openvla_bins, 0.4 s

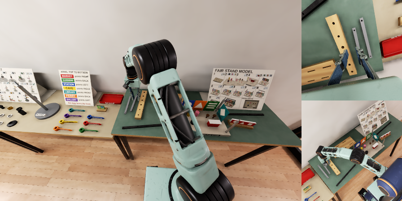R -114 -22 765, 1 69 72, -99 -10 11, 30. Base. Camera 618, 0 -70 -72

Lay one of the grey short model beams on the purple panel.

109 136 158 124 128 128 55 128 128 128
